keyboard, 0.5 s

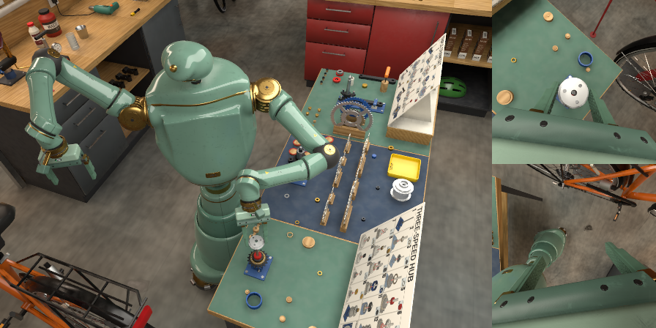R -613 874 790, 0 100 0, -99 0 -13, 110. L -50 1118 683, 6 87 -49, -99 0 -14, 54. Base. Camera 2143, -6 73 68, 100 8 0

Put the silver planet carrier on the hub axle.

L> d1 f12 s1 x8
